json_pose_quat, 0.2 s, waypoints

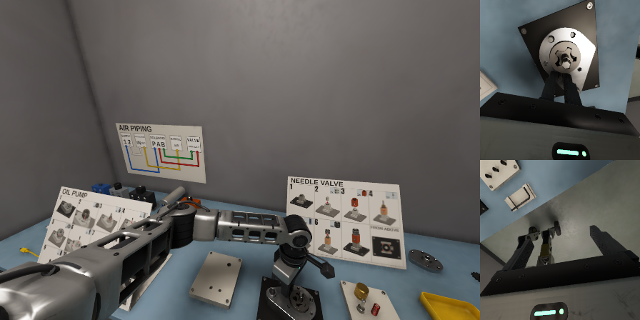R 329 -302 212, 0 0 -100, -1 -100 0, 110. L 467 83 55, -1 0 -100, -96 28 1, 17. Base. Camera 121 46 562, 82 47 -33, 49 -87 0
{"right": {"position": [0.329, -0.302, 0.212], "rotation": [0.001, -1.000, 0.004, 0.000], "gripper": 0.110}, "left": {"position": [0.467, 0.083, 0.055], "rotation": [0.002, 0.601, -0.799, -0.002], "gripper": 0.017}, "base": [0.000, 0.000, 0.000]}

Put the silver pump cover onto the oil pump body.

{"left": {"position": [0.467, 0.083, 0.065]}}
